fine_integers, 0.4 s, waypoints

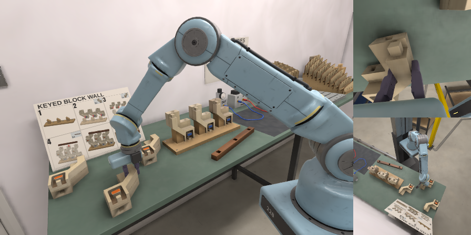R 559 -274 46, 0 0 -100, -92 -40 0, 27. Camera 479 292 455, -13 -92 -37, -98 17 -8
55910,-27409,4629,-26267,17176,-41,2722

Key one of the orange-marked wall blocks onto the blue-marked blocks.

53485,-28954,11200,-26168,17588,-1280,25
